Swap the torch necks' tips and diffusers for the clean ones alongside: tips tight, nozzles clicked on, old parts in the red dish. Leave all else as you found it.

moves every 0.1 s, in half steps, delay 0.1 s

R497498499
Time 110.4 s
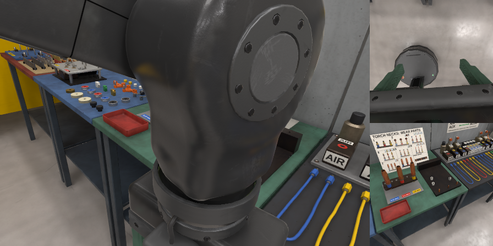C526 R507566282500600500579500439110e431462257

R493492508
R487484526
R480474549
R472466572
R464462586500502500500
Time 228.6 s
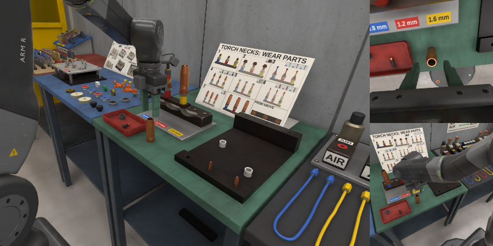C526 R482570418500600500551500414047e446466346

R513414530500608500484
R515412533500616500500
R517410537500618500479
R519412544500616500500
R520420551500616500500
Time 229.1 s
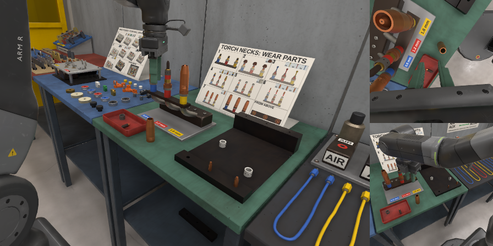C526 R486546428500600500451500413026e447466347

R521438555500616500500
R523458556500616500500
R523484556502608499500
R520508551502594499503
R510526533500560500500
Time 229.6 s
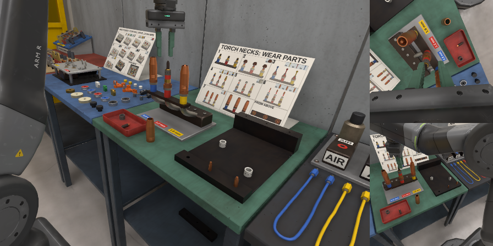C526 R492537442500600500401500487026e451474360

R504536514500526500500
R501538502502508499500
R499536498502502499503
R499524498500500500496
hold
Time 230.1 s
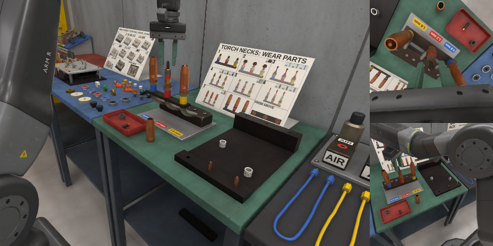C526 R493547445500600500400500507029e452476363

hold
R501498497502498499506
R501498497
hold
hold
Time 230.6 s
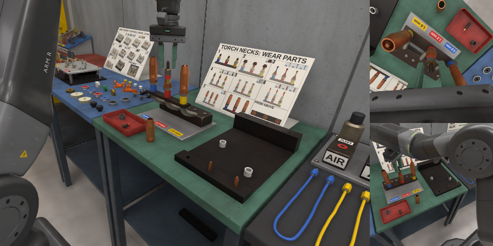C526 R493547445501600500400501506025e452475363

hold
hold
R500498496500500500476
hold
hold
R499498498
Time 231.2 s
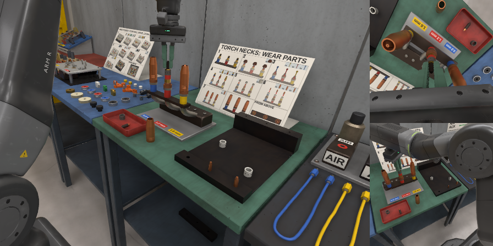C526 R493547445501600500400500506009e452475363

R499498498500474500500
R498498497500426500500
R500498496500392500500
R500498496500380500500
R500498496500378500500
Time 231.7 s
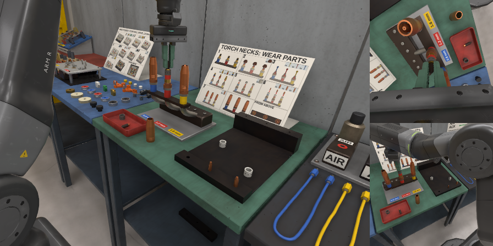C526 R493547445500600500419501442009e452475363

R498496497498378501500
R498496497498380501500
R498496497500380500500
R498496497500378500500
R498496497500378500500
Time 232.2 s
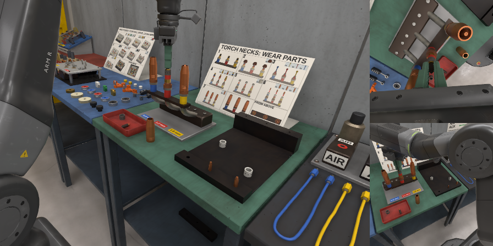C526 R493547446500600500517500402009e452475363

R500496496500378500500
R500496496498380501500
R500496496498380501500
R499496494500378500500
R499496494500378500500
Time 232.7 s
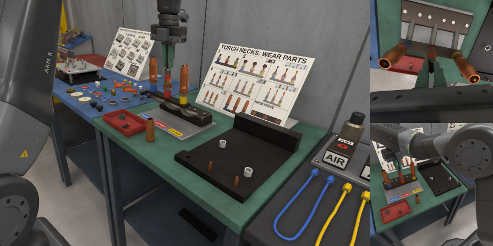C526 R493547446500600500596500473009e452475363

R499496494500378500500
R500496493500380500500
R500496493500380500500
R500496493499378498500
R499496494499378498500
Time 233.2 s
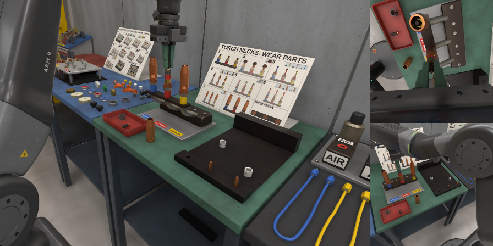C526 R493547445500600500566500575009e452475363

R500496496500380500500
R500496496500380500500
R501496495500378500500
R501496495500378500500
R500496496500378500500
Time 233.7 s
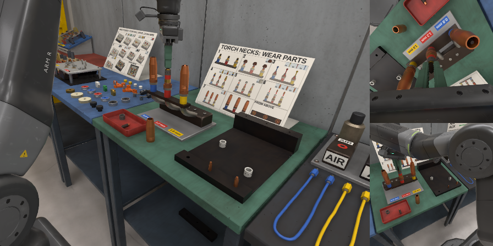C526 R493547445500600500451500587009e452475363

R500496496500378500500
R500496496500406500514
R500496496500454500508
hold
hold
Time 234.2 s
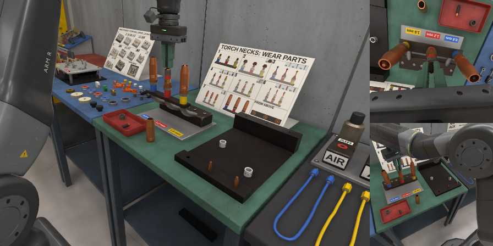C526 R493547445500600500413500549017e452475363

hold
hold
R502500499500526500500
R501498497500574500500
R501498497500608500500
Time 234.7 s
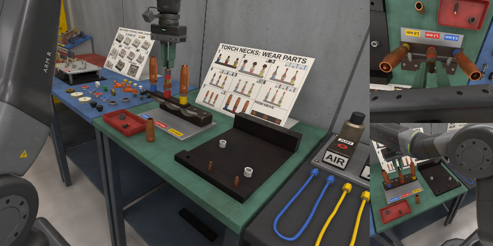C526 R493547445500600500428500569017e452475363

R501498497500620500500
R501500497500622500500
R499498498500622500500
R499498498500620500500
R501498497500620500500
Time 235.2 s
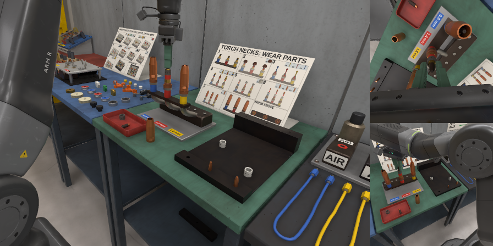C526 R493547445500600500530500595017e452475363

R501498497500622500500
R501498497500622500500
R501498497500620500500
R501498497500620500500
R499498498500622500500
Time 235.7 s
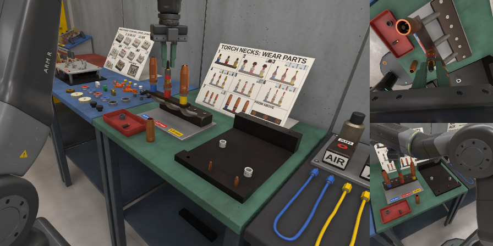C526 R493547445500600500599500514017e452475363

R499498498500622500500
R499500498500620500500
R498498497500620500500
R498498497500620500500
R501498497500622500500
